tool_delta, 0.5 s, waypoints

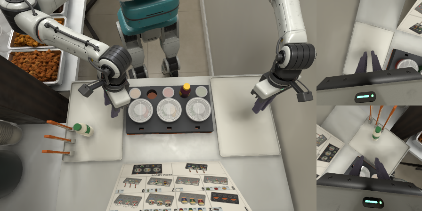R -183 614 180, -29 94 -17, -50 1 86, 44. L 366 639 185, 11 97 -23, -90 0 -44, 16. Camera 807, -2 96 30, 100 2 0

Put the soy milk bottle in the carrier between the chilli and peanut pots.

R629523544490501526500 L500500500
